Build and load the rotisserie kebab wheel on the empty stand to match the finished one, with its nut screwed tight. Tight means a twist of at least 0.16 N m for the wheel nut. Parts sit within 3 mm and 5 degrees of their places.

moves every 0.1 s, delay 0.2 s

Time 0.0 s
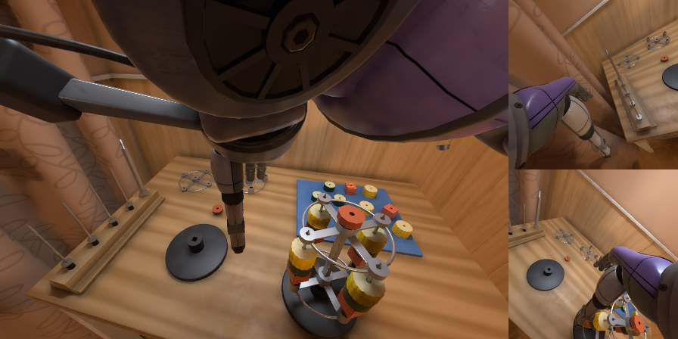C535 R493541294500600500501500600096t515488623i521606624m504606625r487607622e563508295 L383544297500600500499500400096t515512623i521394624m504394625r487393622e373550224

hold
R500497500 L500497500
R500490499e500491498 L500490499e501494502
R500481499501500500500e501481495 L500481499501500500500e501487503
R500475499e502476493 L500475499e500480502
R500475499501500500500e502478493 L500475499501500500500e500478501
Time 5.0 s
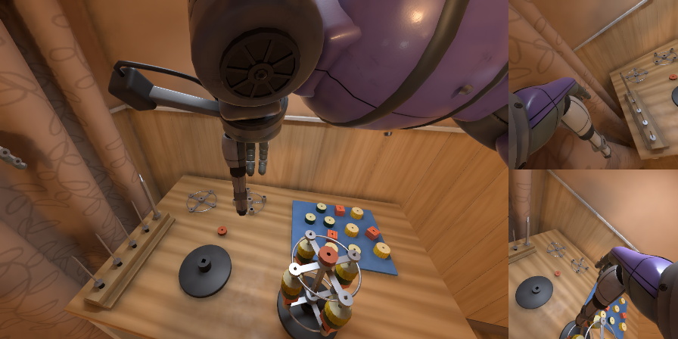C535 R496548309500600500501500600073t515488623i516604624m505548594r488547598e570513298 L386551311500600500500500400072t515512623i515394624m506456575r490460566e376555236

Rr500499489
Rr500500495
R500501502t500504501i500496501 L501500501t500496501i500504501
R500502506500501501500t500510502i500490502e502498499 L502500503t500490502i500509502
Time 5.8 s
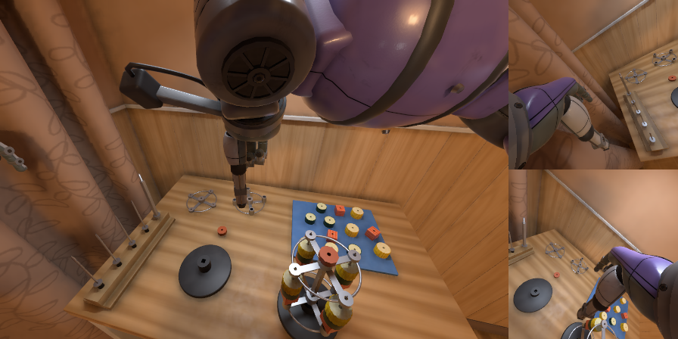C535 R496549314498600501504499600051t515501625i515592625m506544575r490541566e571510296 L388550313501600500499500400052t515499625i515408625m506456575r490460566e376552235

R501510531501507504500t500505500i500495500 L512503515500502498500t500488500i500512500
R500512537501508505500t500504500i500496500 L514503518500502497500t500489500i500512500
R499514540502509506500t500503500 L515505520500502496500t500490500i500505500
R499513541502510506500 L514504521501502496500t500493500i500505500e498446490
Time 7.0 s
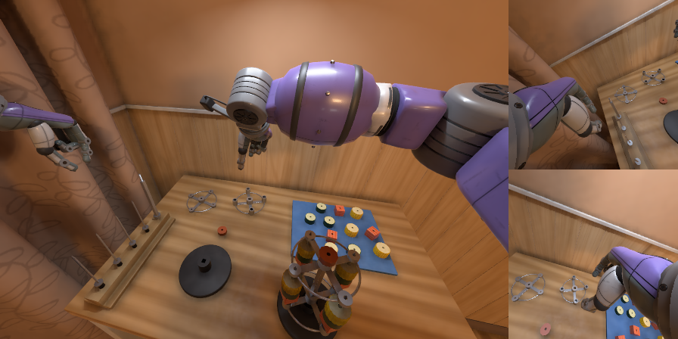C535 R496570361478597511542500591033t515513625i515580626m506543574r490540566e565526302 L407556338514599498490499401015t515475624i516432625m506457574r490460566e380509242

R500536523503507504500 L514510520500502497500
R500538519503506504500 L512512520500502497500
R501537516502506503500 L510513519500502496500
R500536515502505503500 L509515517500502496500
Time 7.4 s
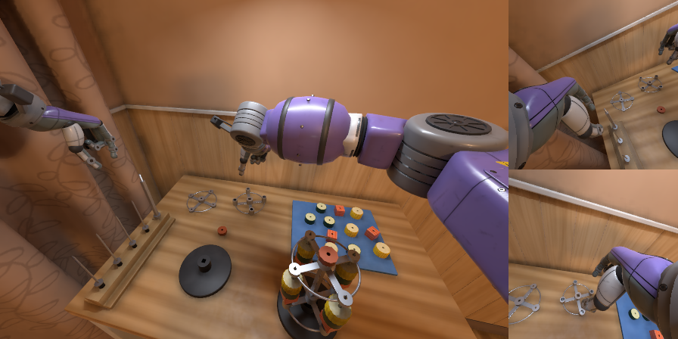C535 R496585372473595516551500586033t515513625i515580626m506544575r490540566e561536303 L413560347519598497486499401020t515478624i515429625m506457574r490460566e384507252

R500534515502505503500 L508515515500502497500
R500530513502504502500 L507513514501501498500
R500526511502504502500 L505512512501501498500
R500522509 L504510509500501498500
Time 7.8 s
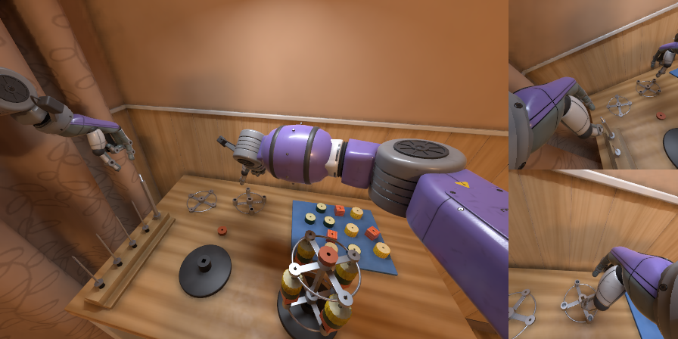C535 R496600379471594520557500582033t515513625i515580626m506544575r490540566e556544304 L417567354523597496484500401020t515478624i515429625m506457574r490460566e387509260

R500517507501502501500 L503507506
R500512505501502501500 L502505504500501499500
R501507503 L502504503
R501503501500501500500
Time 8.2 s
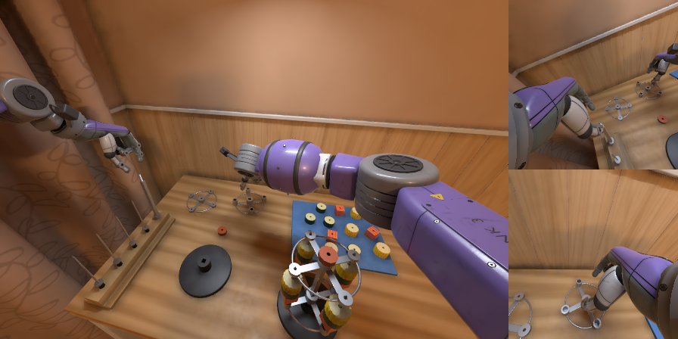C535 R496608382470593522560500580033t515513625i515580626m506544575r490540566e553548303 L418570356525597495482500402020t515478624i515429625m506457574r490460566e388510263

hold
hold
hold
L500505500500501500500t500499500
L500512499500502500500t501492499i501506499m500500499r500500499
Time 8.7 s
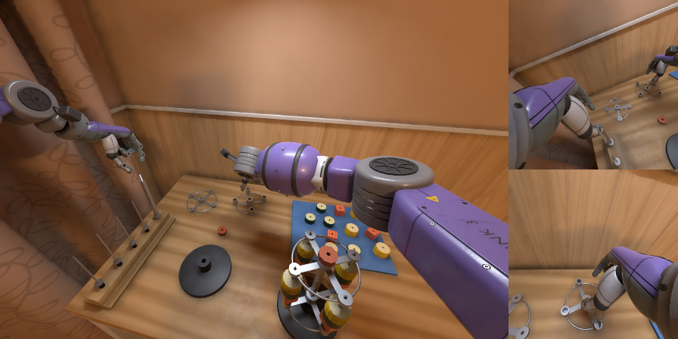C535 R496609382470593523561500579033t515513625i515580626m506544575r490540566e552550303 L419571357525597495482500402020t515478624i515429625m506457574r490460566e388511264

L500520499500503500500t500497500i500501500m500500501r500499500
L500524500500503500500t500494499i500506499m500500499r500500499
L500526500500502500500t501486497i502514497m500500497r500500498
L500526500t500499500i500501500m500499500r500500501
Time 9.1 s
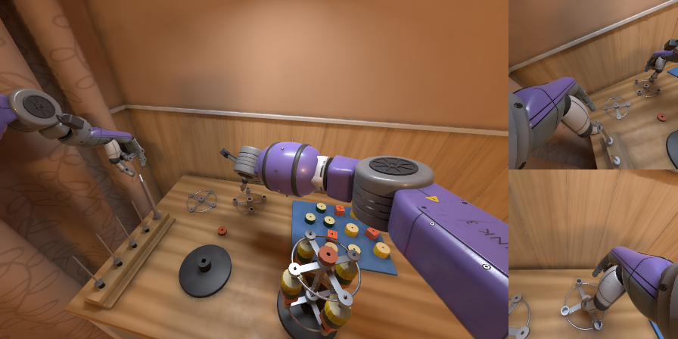C535 R496609382470593523561500579033t515513625i515580626m506544575r490540566e552549303 L419577357525597494479500402014t516474624i516431625m506457574r490459566e388515266

L500525499t499506501i499494501m500500502
L500521499t499510502m500500502
L500515500
L500512500
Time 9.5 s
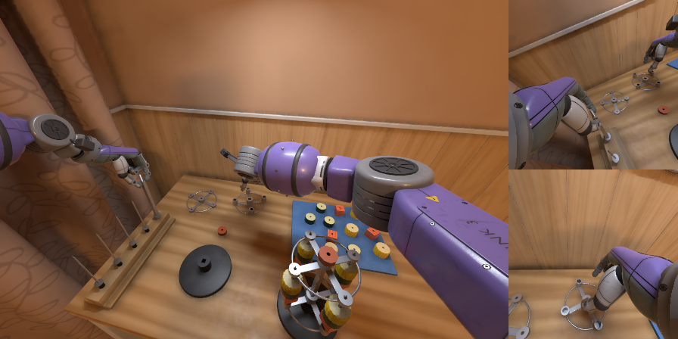C535 R496609382470593523561500579033t515513625i515580626m506544575r490540566e552549303 L419588357525597494477500403012t515472624i516433625m506456574r490460566e388519267

L500506500
hold
hold
Lt500494500i500503500
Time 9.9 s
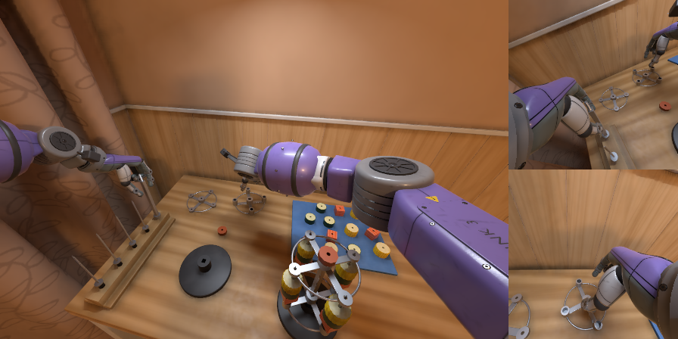C535 R496609382470593523561500579033t515513625i515580626m506544575r490540566e552549303 L419592357525597494477500403017t515475624i515431625m506456574r490459566e388520268

hold
Lt500495500i500503500
Lt500496500i500503500
Lt500496500i500503500
Lt500496500i500503500
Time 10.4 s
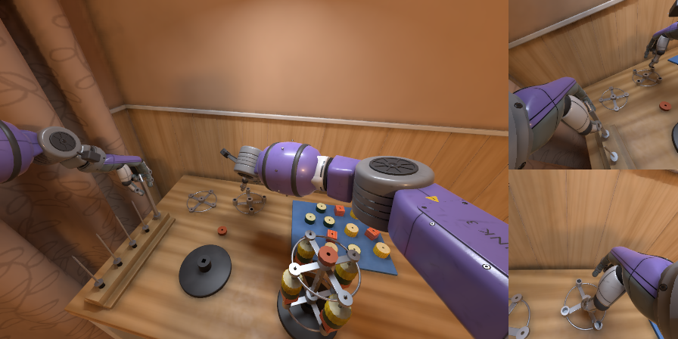C535 R496609382470593523561500579033t515513625i515580626m506544575r490540566e552549303 L419592357525597494477500403009t515470624i515434625m506457574r490459566e388520268

Lt500496500i500503500
Lt500496500i500504500
Lt500496500i500504500
Lt500495500i500504500
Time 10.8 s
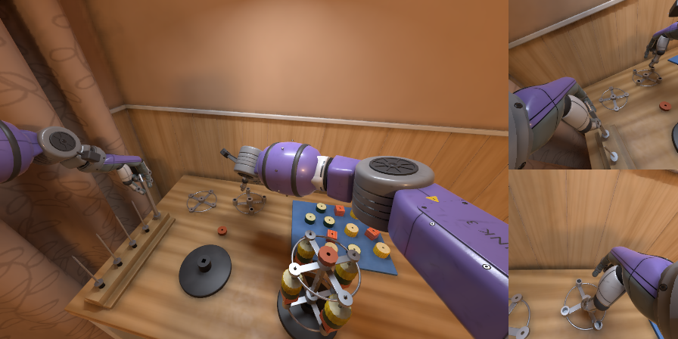C535 R496609382470593523561500579033t515513625i515580626m506544575r490540566e552549303 L419592357525597494477500403003t515465624i516438625m506457574r490459566e388520268

Lt500497500i500502500
Lt501486494i502514495m500500499r500500498
Lt503472486i505528487m500500497r500500497
Lt505462477i508537477r500500497
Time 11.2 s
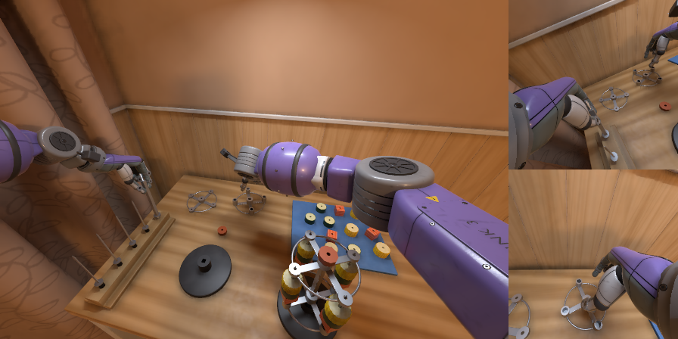C535 R496609382470593523561500579033t515513625i515580626m506544575r490540566e552549303 L419592357525597494477500403000t515462625i515440626m506457574r490459566e388520268

L500500500t506464479i508536478m500500497r500500497
Lt505464479i507537478m500500497r500500497
Lm500500497r500500497
Lm500500497r500500497
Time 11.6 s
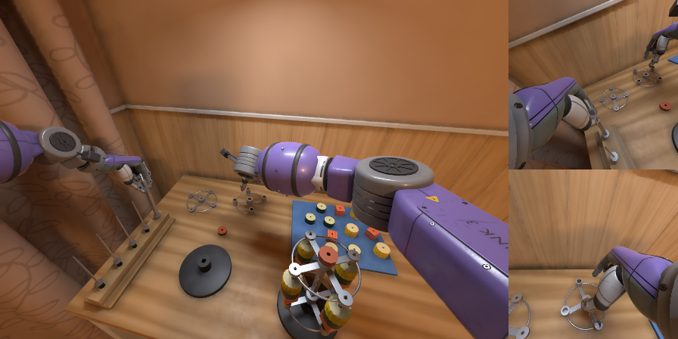C535 R496609382470593523561500579033t515513625i515580626m506544575r490540566e552549303 L419592357525597494477500403000t515460624i516442625m506456570r490459562e388520268

hold
L500498500m500500497r500499497
L500494500
L501489500m500500497r500499498
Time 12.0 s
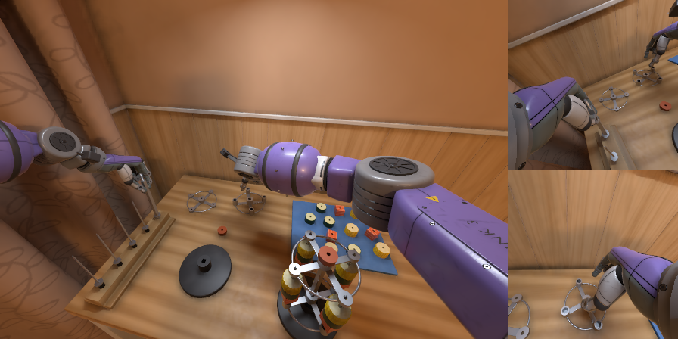C535 R496609382470593523561500579033t515513625i515580626m506544575r490540566e552549303 L419592357525597494477500403000t515460624i516442625m507456567r490459559e388520268

R500500500 L501484500
L500482500t506464479m500499498r500499499
L500481501
L500483501
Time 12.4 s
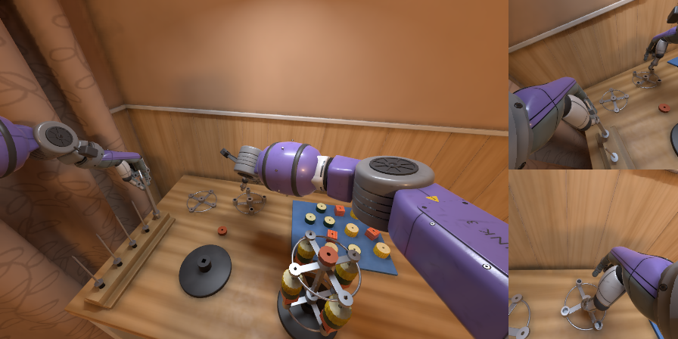C535 R496609382470593523561500579033t515513625i515580626m506544575r490540566e552549303 L419587357525597494477500403000t515460624i516442625m507456564r490458556e388518267

L500486500
L499488500
L500491499
L500494500
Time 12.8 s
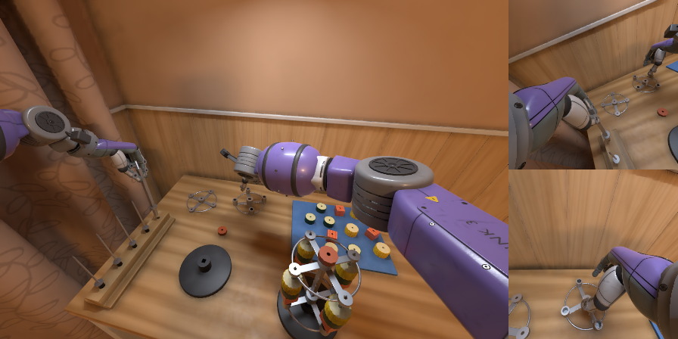C535 R496609383470593523561500579033t515513625i515580626m506544575r490540566e552550303 L419580357525597494477500403000t515460624i516442625m507455563r490457556e388516266

L500497500
hold
hold
L503500497
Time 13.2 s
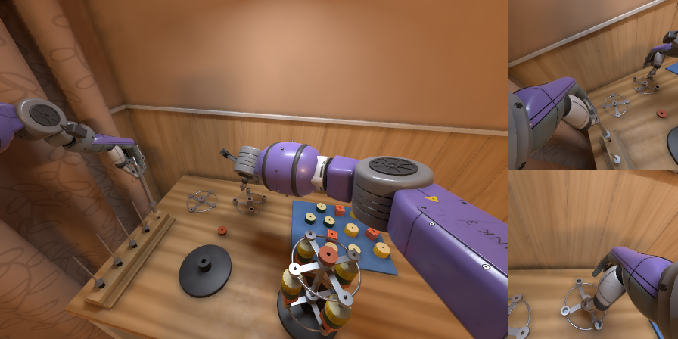C535 R496609383470593523561500579033t515513625i515580626m506544575r490540566e552550303 L419578357525597494477500403000t515460624i516442625m507455563r490457556e388515265

L507500495
L510499492
L514499488
L518498485
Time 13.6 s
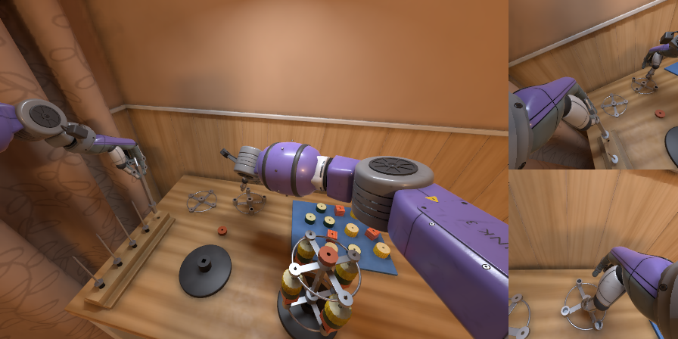C535 R496609382470593523561500579033t515513625i515580626m506544575r490540566e552550303 L421578355525597494477500403000t515460624i516442625m507455563r490457556e387514264

L521498483e500488492
Re498499499 L525499480e502485492
L527499477e504483492
L528501475e505482493
